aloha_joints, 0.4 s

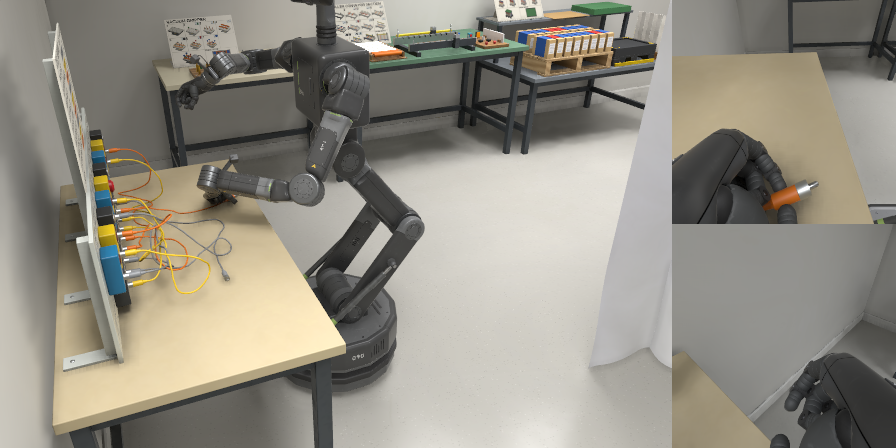R joints 45 71 -43 136 33 -95 128, 437 -329 235, 51 24 -83, 42 -91 0, 12, tips 17 28 106, 17 66 108, 7 44 74, -10 40 66, -21 39 60. L joints 31 16 -41 82 77 -81 -26, 355 -6 -3, -53 -17 -83, -31 95 0, 3, tips 18 -33 106, 18 -59 108, 7 -43 74, -10 -40 66, -21 -39 60. Torso joints 328. Base. Camera 675 1785 880, -32 -82 -48, -93 37 -2
[0.534, 0.280, -0.710, 1.429, 1.341, -1.410, -0.461, 0.04, 0.018, -0.033, 0.106, 0.018, -0.059, 0.108, 0.007, -0.043, 0.074, -0.010, -0.040, 0.066, -0.021, -0.039, 0.060, 0.786, 1.231, -0.754, 2.370, 0.580, -1.660, 2.229, 0.13, 0.017, 0.028, 0.106, 0.017, 0.066, 0.108, 0.007, 0.044, 0.074, -0.010, 0.040, 0.066, -0.021, 0.039, 0.060, 0.328, 0.000, 0.000, 0.000]

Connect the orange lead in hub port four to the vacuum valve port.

[0.539, 0.283, -0.708, 1.439, 1.346, -1.422, -0.445, 0.00, 0.020, -0.050, 0.097, 0.021, -0.042, 0.098, 0.007, -0.044, 0.069, -0.010, -0.040, 0.061, -0.020, -0.040, 0.055, 0.788, 1.229, -0.754, 2.371, 0.580, -1.663, 2.229, 0.13, 0.017, 0.028, 0.106, 0.017, 0.066, 0.108, 0.007, 0.044, 0.073, -0.010, 0.041, 0.065, -0.021, 0.039, 0.059, 0.328, 0.000, 0.000, 0.000]
